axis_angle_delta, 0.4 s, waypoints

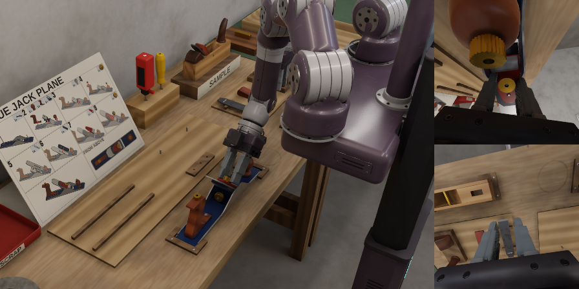R 319 -257 1016, 0 0 -100, 0 100 0, 28. L 281 102 914, 0 71 -71, -95 23 23, 33. Base. Camera -217 1101 1836, 38 -71 -59, -86 -51 5

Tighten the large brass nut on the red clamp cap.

right position: 0.0 0.0 0.0
left position: 0.0 0.0 0.0; rotation: 0.06 -0.76 0.65 0.9; gripper: 1.6
base: 0.0 0.0 0.0
